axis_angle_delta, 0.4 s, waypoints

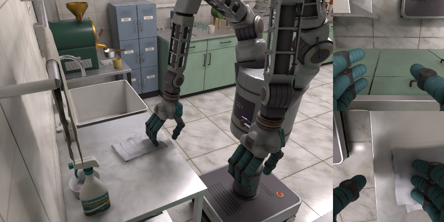R 597 -113 881, 16 0 -99, 99 0 16, 98, tips 0 -64 232, 37 62 234, 0 62 234, -37 65 234. L 447 403 1007, 0 0 -100, -100 -1 0, 96, tips 0 63 232, 37 -61 235, 0 -61 235, -37 -61 235. Camera 1034 856 1695, -36 -78 -52, -91 42 0

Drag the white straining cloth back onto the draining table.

right position: -1.1 0.0 -0.8; rotation: 0.01 -1.00 0.00 7.3; gripper: 8.5; thumb: 0.0 0.6 0.0; index: 0.0 -0.7 0.0; middle: 0.0 -0.7 0.0; ring: 0.0 -0.6 0.0
left position: 0.1 -0.1 0.0; gripper: 9.6; index: 0.0 0.0 0.0; middle: 0.0 0.0 0.0
